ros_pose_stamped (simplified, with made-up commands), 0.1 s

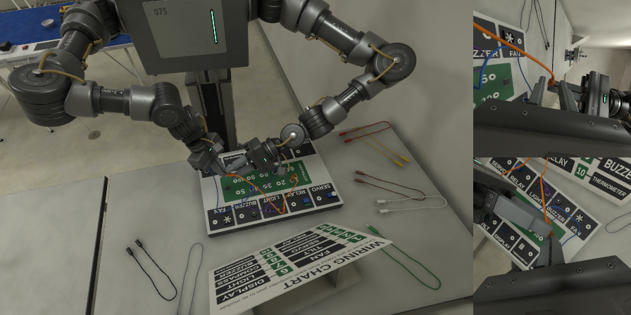R 459 62 180, 20 37 -91, 88 -48 0, 2. L 469 96 189, 28 -89 -37, -12 -41 90, 27. Base. Camera 862 130 831, -57 -2 -82, 5 100 -6
right_pose: {position: {x: 0.4588, y: 0.0623, z: 0.1796}, orientation: {x: -0.840, y: -0.497, z: -0.186, w: 0.110}}
right_gripper: {position: 0.0019}
left_pose: {position: {x: 0.4689, y: 0.0963, z: 0.1886}, orientation: {x: 0.827, y: 0.026, z: 0.155, w: 0.540}}
left_gripper: {position: 0.0267}
base: {forward: 0.0000, left: 0.0000, turn_left: 0.000}

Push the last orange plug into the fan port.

right_pose: {position: {x: 0.4583, y: 0.0628, z: 0.1798}, orientation: {x: -0.840, y: -0.497, z: -0.186, w: 0.110}}
right_gripper: {position: 0.0000}
left_pose: {position: {x: 0.4715, y: 0.0934, z: 0.1872}, orientation: {x: 0.827, y: 0.027, z: 0.156, w: 0.540}}
